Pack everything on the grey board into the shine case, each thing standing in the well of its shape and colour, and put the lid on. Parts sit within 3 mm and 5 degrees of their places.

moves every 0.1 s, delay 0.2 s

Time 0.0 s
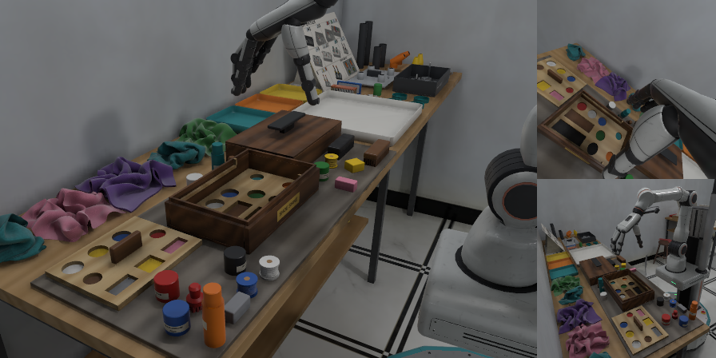C526 R505563484500600500410500544137t521485675i530648677m506649678r482650673l460647646e634510439

hold
R501500500i499500500m500498500
Ri497500500m500473498r500485502l500497502
Ri494500500m501437479r501441491l502469509
Ri493500499m502423446r502417458l509424494
Rm503446439r503430425l510414454
Rm502478457r502469435l506446436
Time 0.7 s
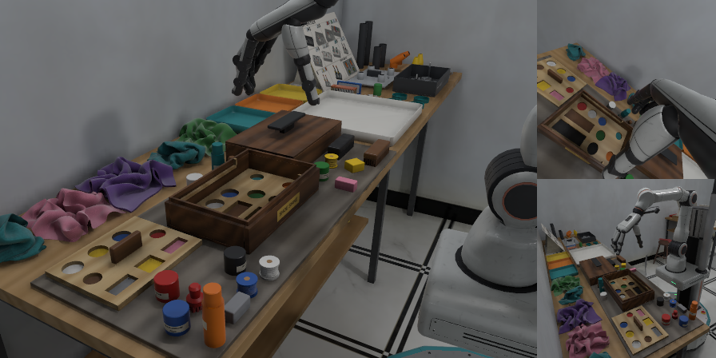C526 R505563484500600500410500544118t521485675i525648677m506599666r483607670l462626654e634510439

Rm501495484l501487452
Rm500499491r501500491l499502479
Rt500501501i500504499m500500494r501500497l501500495
R501501502500499500500l501500497
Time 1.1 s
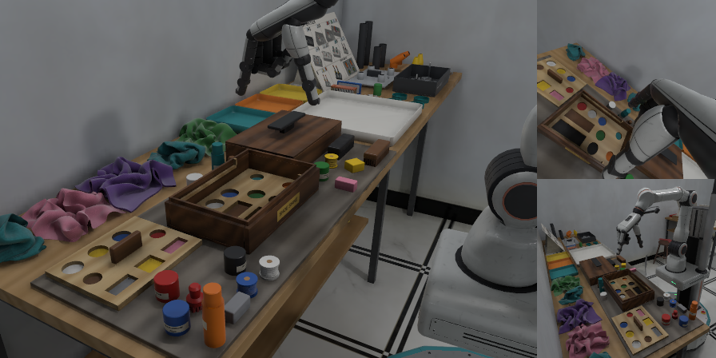C526 R505563484500600500410500544097t521484675i522643678m509562611r485557596l469555591e634510439

R503502504500498500500i500501500l501501497
R506505507500497500500t500504501
R509508510500495500500t500508502i500494502m500500498r500500499l501500497
R511512514500493500500t500505501i500498501m500500499r499500500l501500500
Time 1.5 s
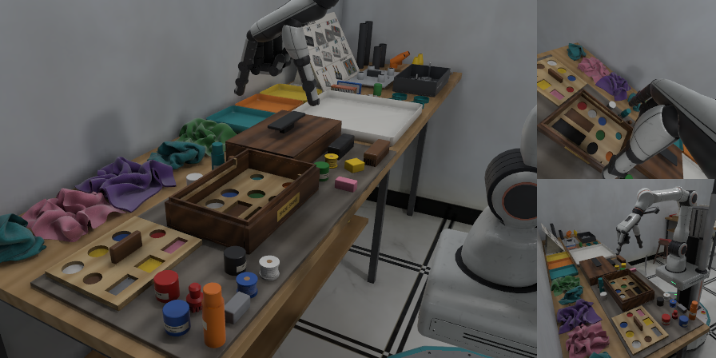C526 R505564485501600500409500542097t522486676i522646677m509562606r486557594l469556586e634510439

R515515518500491500500t500503500i500497500
R518518522500489501500t500509502i500493502m500500499r500501499l500500499
R520521525500487501500t500501500i500499500m500500501r500501500l500499500
R521523527500486500500t500505499i500495499l500499500
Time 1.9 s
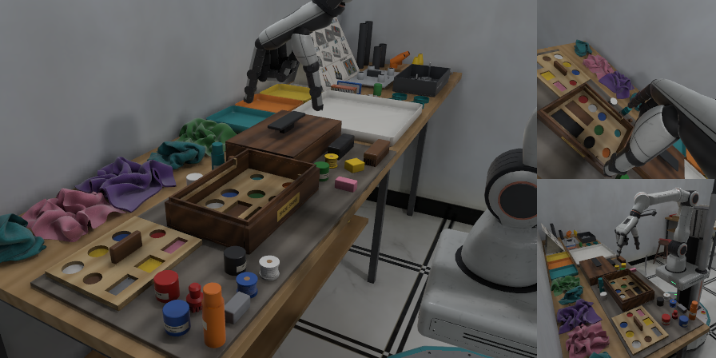C526 R511570492501600500405500531087t522493677i522640679m509562605r485557594l470556585e634510435

R522523528500486499500t500506498i500494498r500500501l500500501
R522523527500486499500t500508499
R522523527500486500500t499511500i499494499
R522524528500486500500t499513500i499489500
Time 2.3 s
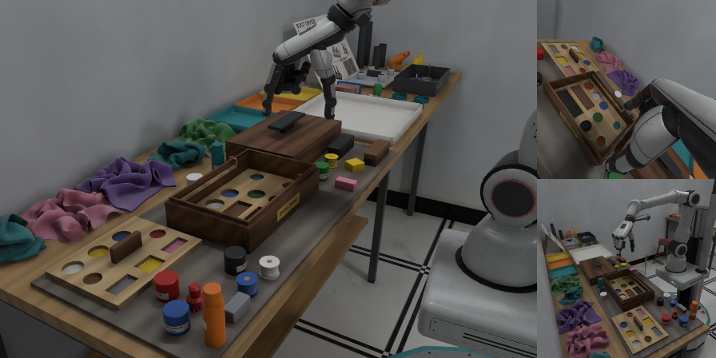C526 R520581505500600500400500508073t522502676i522631678m509562606r486557594l469555585e628509435

R522523527500486499500t500512500i500487500
R521525525500487498500t500511500i500488500
R519528523500488499500t500510500i500488500
R515529517500491499500t500509500i500488500
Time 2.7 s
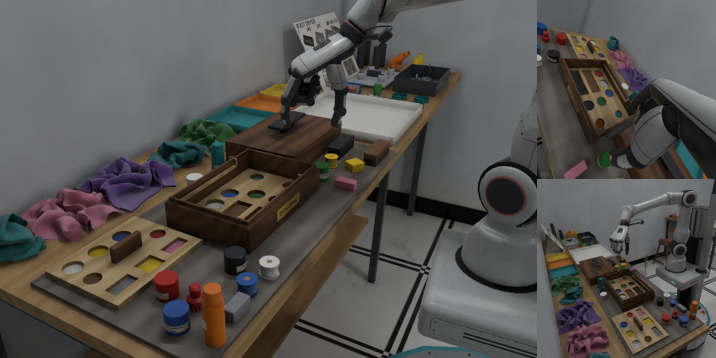C526 R528590515499600500401499489054t521515676i521619678m509562606r486557594l469555585e620508441

R510529511500494499500t500502500i500495500l501500499
R505527506500497499500t501511499i501488499m500500496r500500497l501501497
R503523503501498499500t501500500i500498500m501500500r500499500l501500500
R501517500t500501500i500498500m500500501r500500501
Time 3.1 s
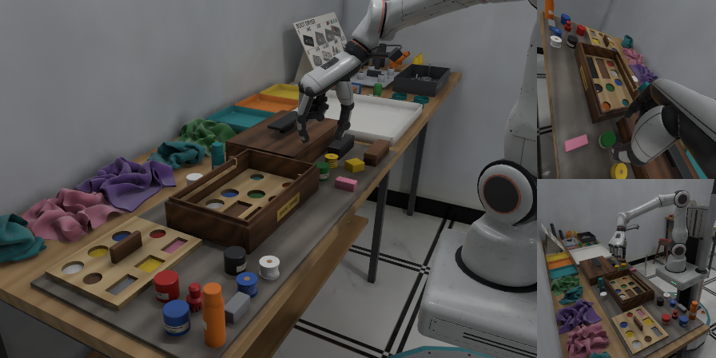C526 R533603522499600499403499477040t521524677i521607678m509562605r486557594l470555585e615508449

R500511499t499499501i499503501
R500505499
Rt500501500i500501500
hold
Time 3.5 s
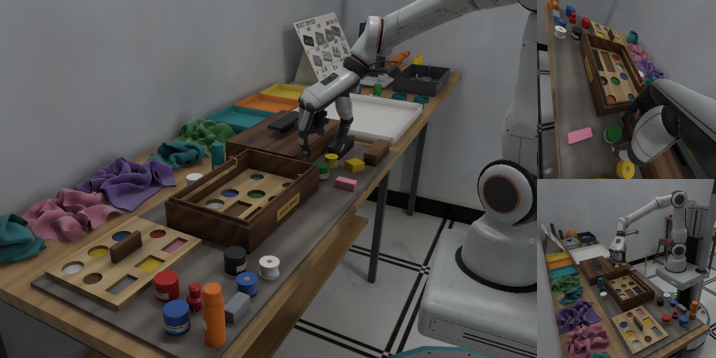C526 R534610522500600500403500476035t521527677i521605678m509562605r486557594l470555585e614508451

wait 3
R500500500
R500502500
R501505500
R501506499
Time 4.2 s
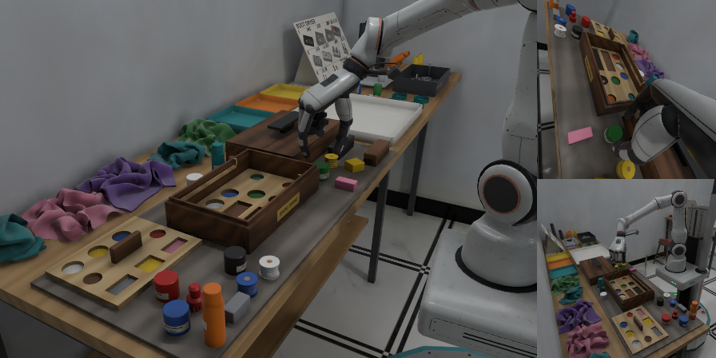C526 R534610522500600500403500476035t521527677i522605678m509562605r486557594l470555585e614508451

R501505499
R500505500
R500506500
R501506500
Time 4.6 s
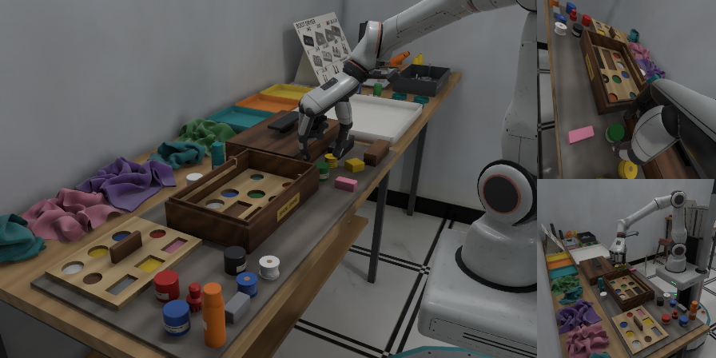C526 R534612522500600500403500476035t521527677i522605678m509562605r486557594l470555585e614508452

R501505500
R500505500
R500505500
R500505500
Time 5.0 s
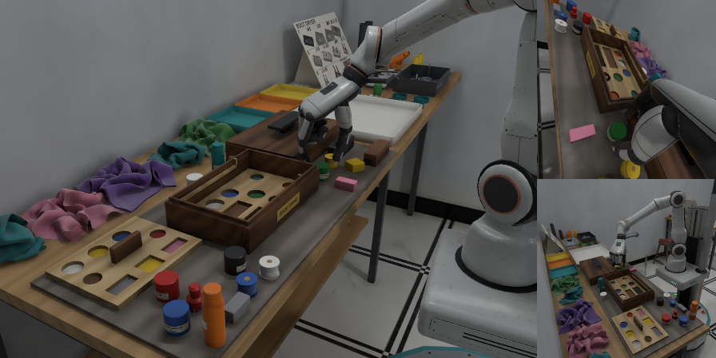C526 R534615522500600500403500476035t521527677i522605678m509562605r486557594l470555585e613508453

R500505500
R501505500
R501505499
R500505499
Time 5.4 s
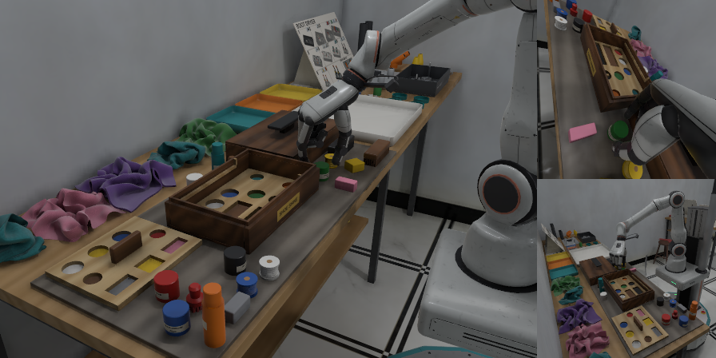C526 R534618522500600500403500476035t521527677i522605678m509562605r486557594l470555585e612509454

R500505500
hold
hold
hold
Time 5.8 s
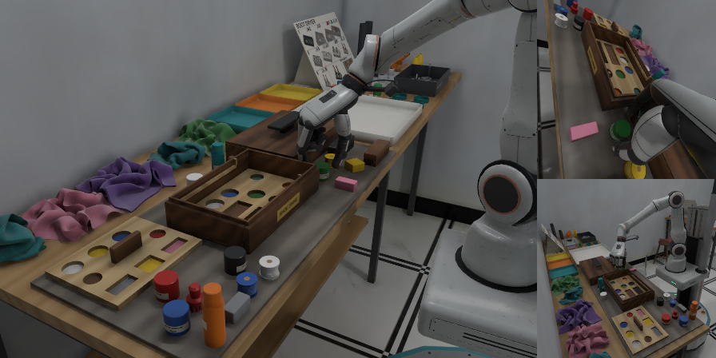C526 R534620522500600500403500476035t521527677i522605678m509562605r486557594l470555585e612509455

hold
R500500500t500502500i499498500
Rt500505500i499495500
Ri500495500
Rt500505500i500494500
Rt500504500i500494500
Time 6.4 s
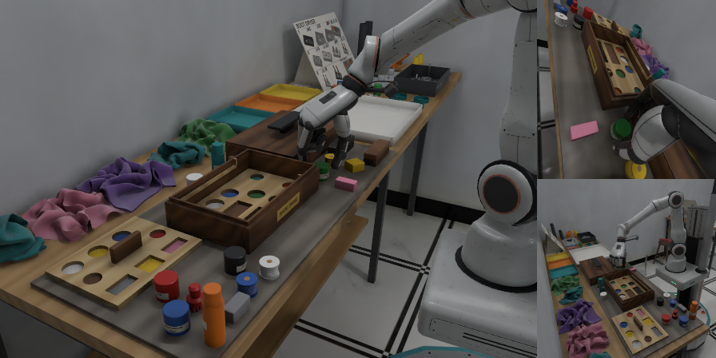C526 R534620522500600500403500476029t521531677i521602678m509562605r486557594l470555585e612509455

Rt500504500i500495500
Rt500504500i500494500
Rt500504500i500494500
Rt500504500i500494500
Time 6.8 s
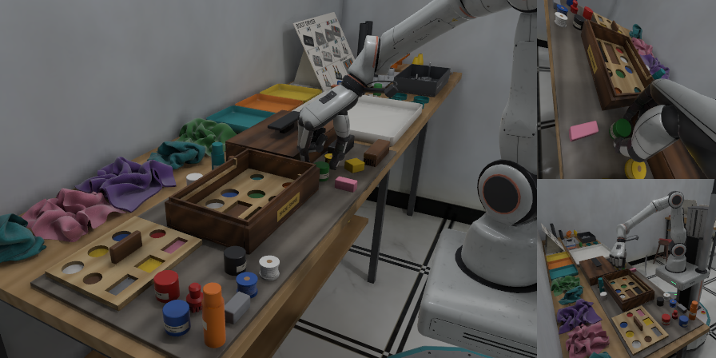C526 R534620522500600500403500476021t521536677i522596678m509562605r486557594l470555585e612509455

Rt500501499i500497499
Rt500505499i500494498m500500498r500500498l500500498
Rt501509498i501490497m500499495r500500496l501500496
Rt501511498r500500496
Rt501511498i501490498m500500495r500500496l501501496
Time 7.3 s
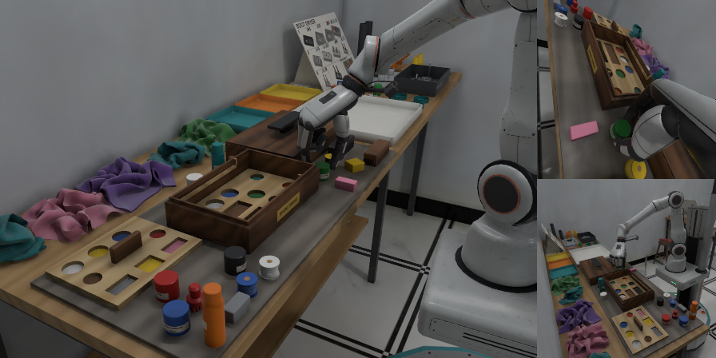C526 R534620522500600500403500476020t521537677i521593678m509562603r486557592l470555583e612509455

Rm500500495r500500496l501501496
Rr500500496
Rm500500496r500501496l500501497
Rm500500496r500501496l500501497
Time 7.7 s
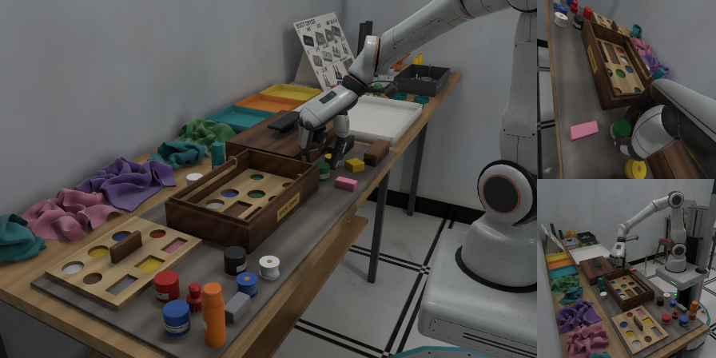C526 R534620522500600500403500476019t521537677i521593678m509561597r486557587l471556578e612509455

hold
R501498499m500500496r499501496l500501497
R501495499
R500489500m500501497r499501497l500501498
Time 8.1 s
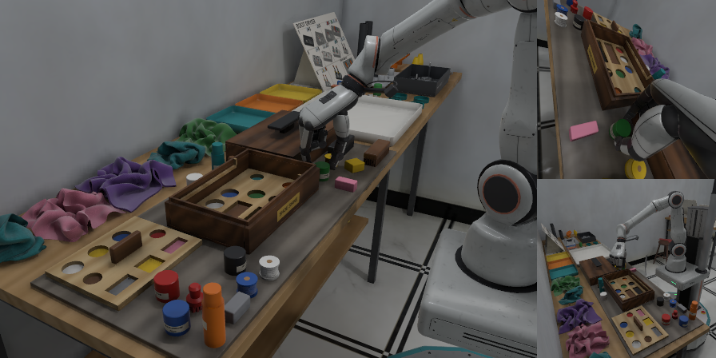C526 R534620522500600500403500476019t521537677i521593678m509562592r486558583l470558575e612509455

R500483500m500502498r500502498l500501499
R501477499
R501471500
R498466499499501500500r499502499
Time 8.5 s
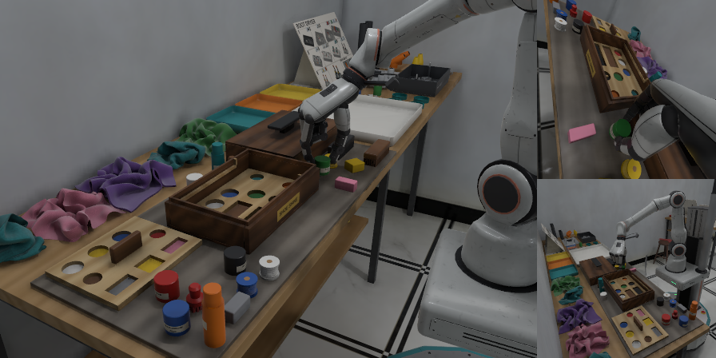C526 R534613522500600501403500476020t521537677i521593678m509563589r486560580l469559573e614508452

R494463495
R486468488
R474482481
R466494475
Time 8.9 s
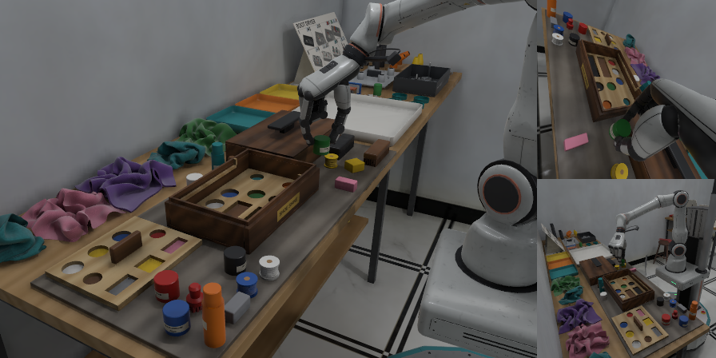C526 R531598520500600500403500477020t521537677i521593678m509564589r485561579l469559572e616508447

R464499473
R464500473
R464500474
R464499474
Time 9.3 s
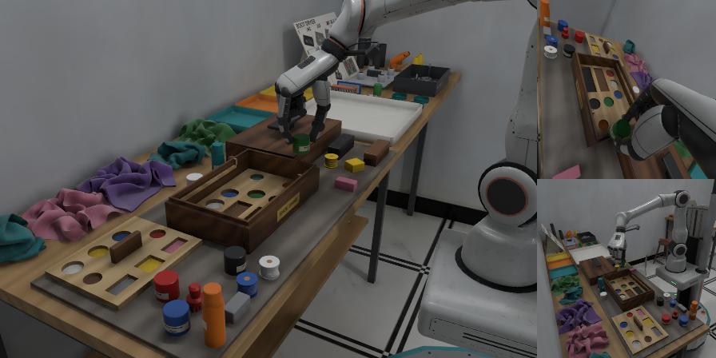C526 R515597508501600500403501476020t521537677i521593678m509564589r485561579l469559572e615508448

R464499474
R467504476
R472511479
R478519484
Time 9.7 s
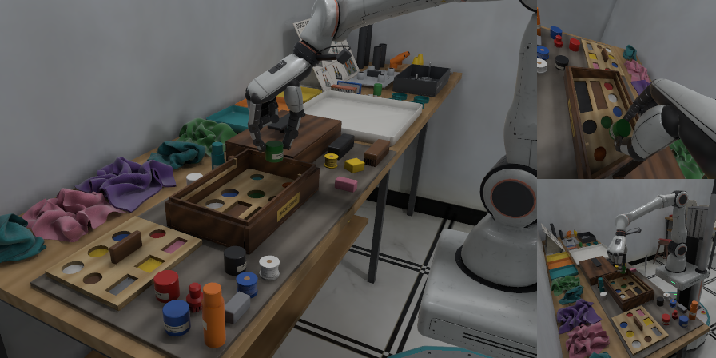C526 R500598498502600500403502476020t521537677i521593678m509564589r485561579l469559572e611508450

R488524491
R496526496
R500524499
R501519500
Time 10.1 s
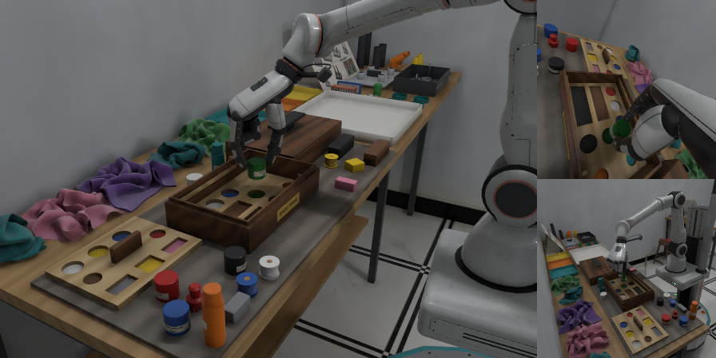C526 R493609493501600500403501476020t521537677i521593678m509564589r485561579l469559572e607509452

R501513501
R501507501t500510498
hold
hold
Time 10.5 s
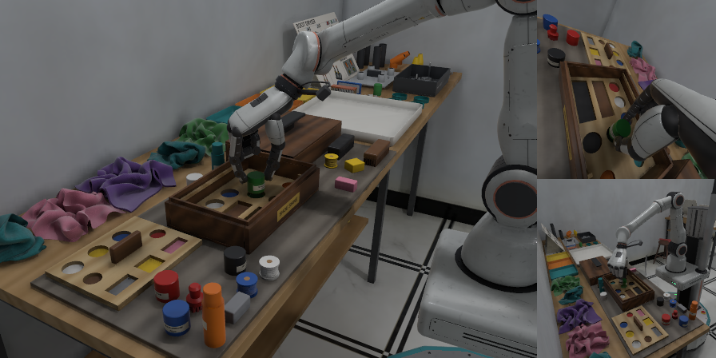C526 R493614493500600500403500476020t521537677i521593678m509564589r485561579l469559572e605509453

hold
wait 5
R501501500
R501503500
R501503500
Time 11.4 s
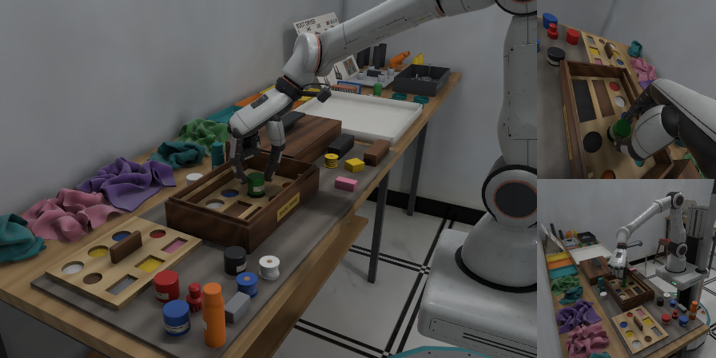C526 R493614493500600500403500476020t521537677i521593678m509564589r485561579l469559572e605509453

R501502500
hold
R502501500
hold
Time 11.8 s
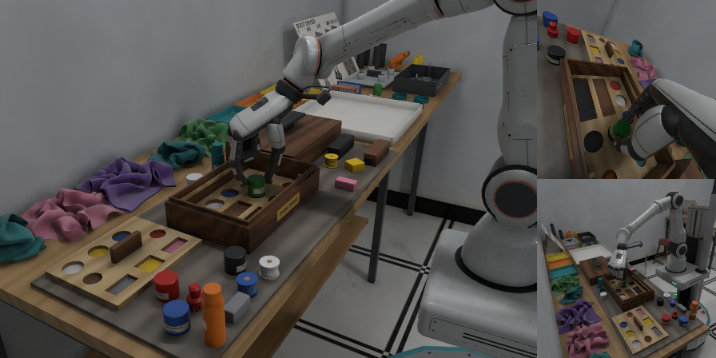C526 R493615493500600500403500476020t521537677i521593678m509564589r485561579l469559572e604509454

R501500500
R501500500
R501501500
R501501500
R501501500
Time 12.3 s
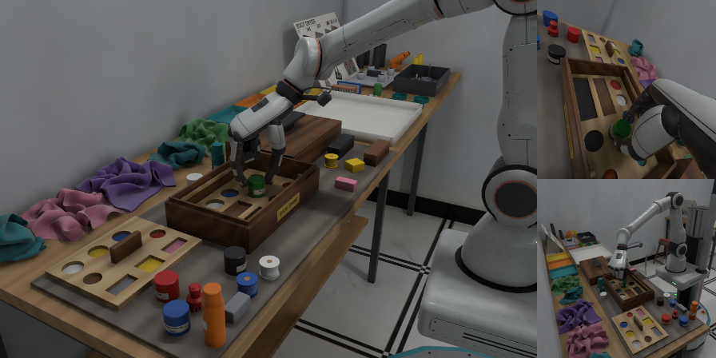C526 R494616493500600500403500476020t521537677i521593678m509564589r485561579l469559572e604509454

R501501500
R501502500
R500502500
R500502500
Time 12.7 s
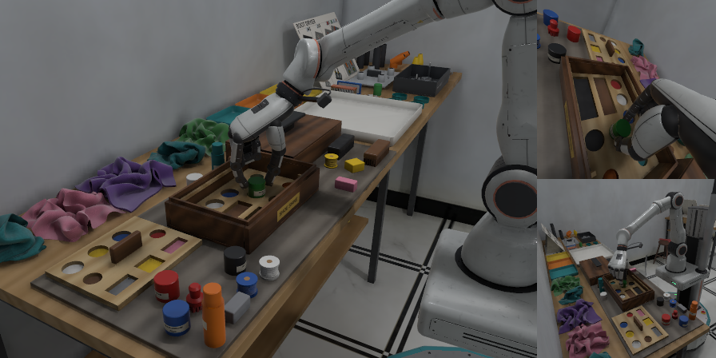C526 R494617493500600500403500476020t521537677i521593678m509564589r485561579l469559572e604510454

hold
R501500500
R501500500
R501500500
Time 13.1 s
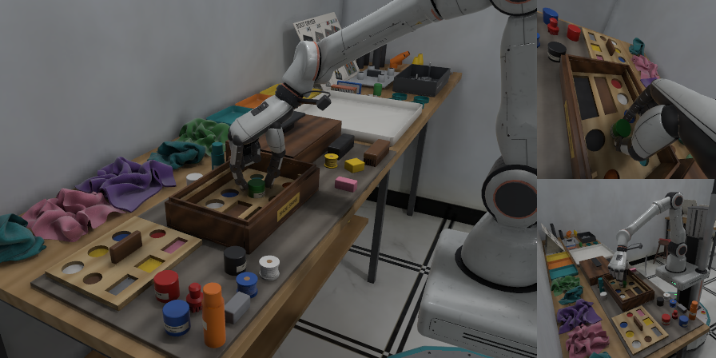C526 R493618493500600500403500476020t521537677i521593678m509564589r485561579l469559572e603510454

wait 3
Rt500506499i501495499
Rt500501500i500499500
Rt500499500i500501500
R501500500t500498500i500501500
Rt500498500i500502500
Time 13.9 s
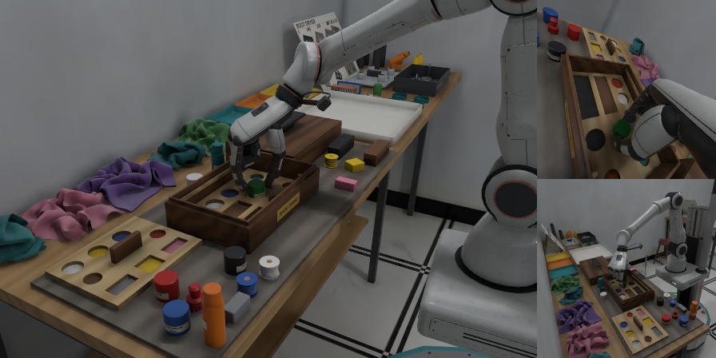C526 R493618493500600500403500476022t521536677i521595678m509564589r485561579l469559572e603510454

Rt500497500i500502500
R501499500t500498500i500502500
Rt501500500i500502500m500499505r500499502l500499502
Rm500499508r500497509l500499505
Rm500499508r500498506l501498505
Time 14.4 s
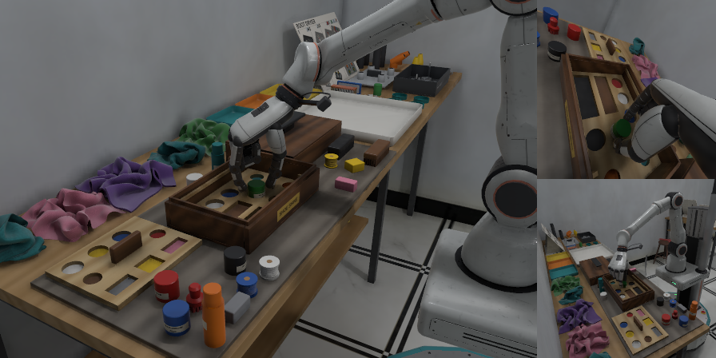C526 R494618493500600500403500476025t521534677i521598679m509563592r485560581l468559574e603510454

Rr501496506l502496505
Rm500500503r501497505l501497505
Rm500500503l501498504
Rm500500503r500500503
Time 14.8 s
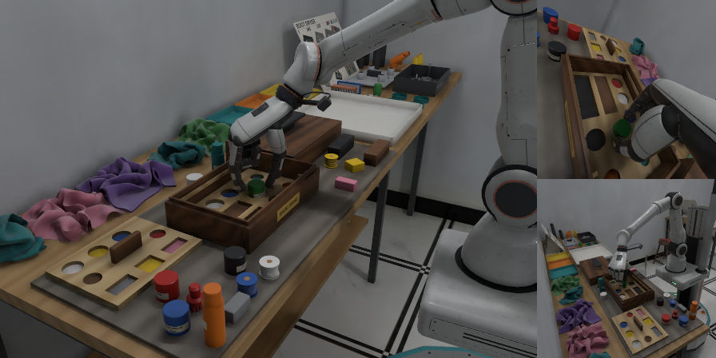C526 R494618493500600500403500476025t521534677i521599679m509562598r486555590l470555581e603510454

Rm499500503r500501502l501500502
R501498500m499500503
R501494500m500500503r499501502l500501502
R501488500t500499500i500501500m500500503
R500481499m500500503
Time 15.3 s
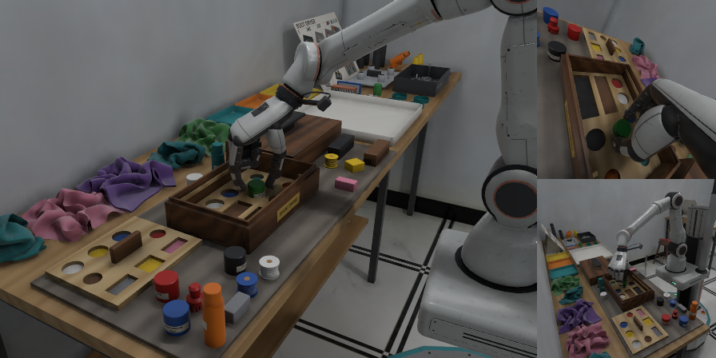C526 R494618493500600500403500476025t521534677i521599679m509561602r486556592l470555583e604510454

R500474499t500496500i500503500
R500467499t500496500i500503499
R500465496500504500500
R498468490499510500500
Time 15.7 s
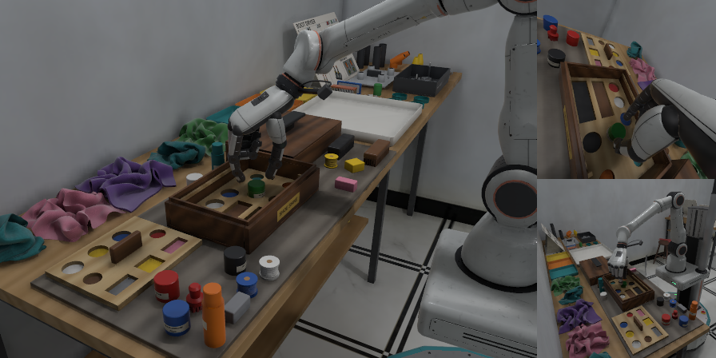C526 R493607493500600500403500477029t521531677i522602678m509561605r486557593l470555584e607509452

R497475485498515499500
R497485483498517499500
R497490481498517500500
R497492481499517500500
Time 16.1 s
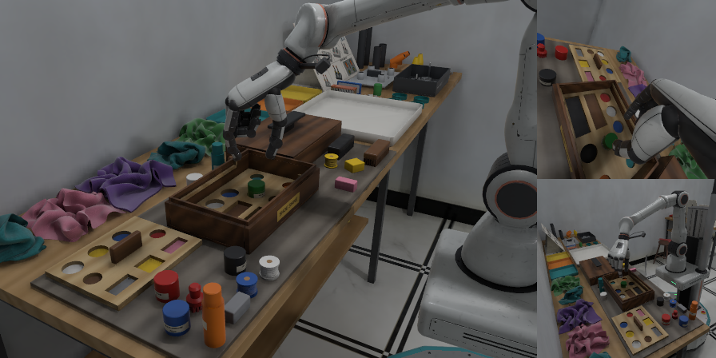C526 R492596487500600498400500497031t521530677i522603678m509561605r486557593l470555584e614508447

R498493482499517500500
R497492482498517501500
R497492483498517501500
R497493482498518500500
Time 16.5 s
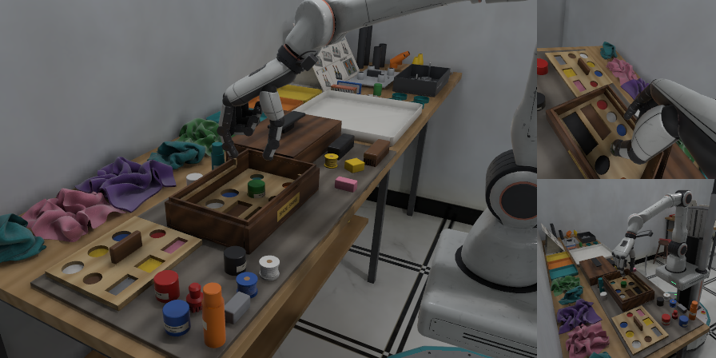C526 R492594480500600496402500520031t521530677i522603678m509561605r486557593l470555584e621508444

R497493482499518501500
R497492482499517501500
R497492482498517501500
R497493482498518501500
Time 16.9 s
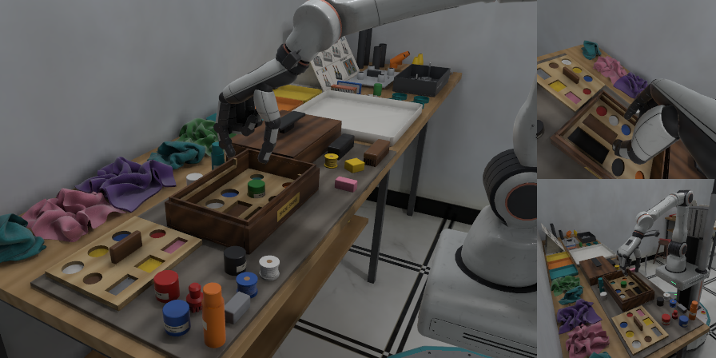C526 R490590471496600493412500548031t521530677i522603678m509561605r486557593l470555584e624508444

R496493481498518501500
R495494480498517501500
R495496479497517502500
R494497478497516503500
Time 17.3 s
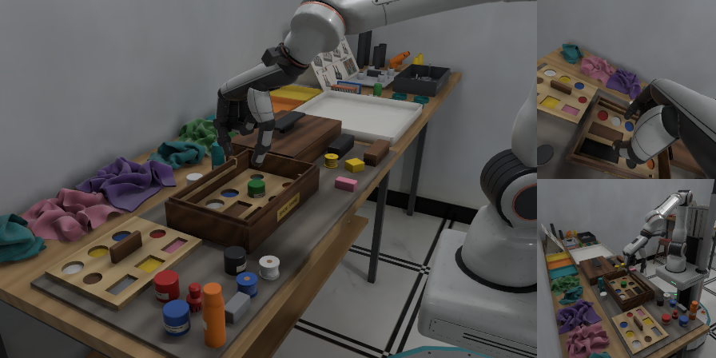C526 R489587463492599492428500570031t521530677i522603678m509561605r486557593l470555584e623508445

R493498475496516504500
R492500473496516504500
R491503471496516505500
R488505469495514508500
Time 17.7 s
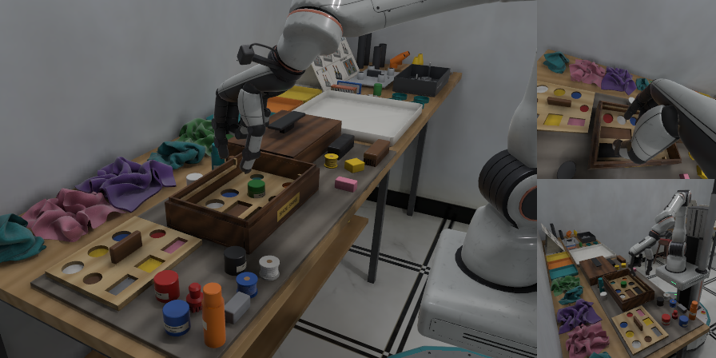C526 R486586453484598490445500584031t521530677i522603678m509561605r486557593l470555584e618508445

R486507466495513510500
R484509465495512511500
R483511464495511512500
R483512463495510513500
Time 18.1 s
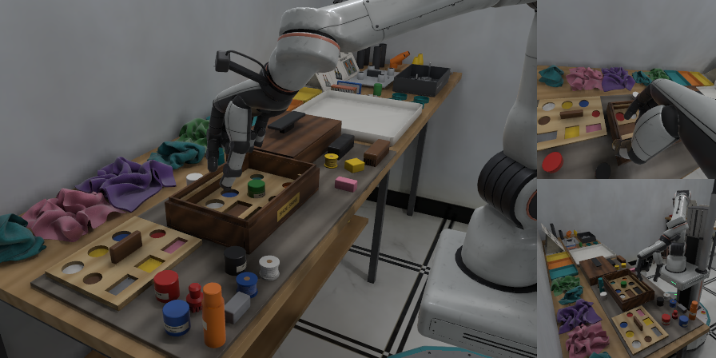C526 R480589438469595489465499594031t521530677i522603678m509561605r486557593l470555584e610508442

R483512462495510513500
R482513461496510514500
R483516464497510513500
R487520470498508511500
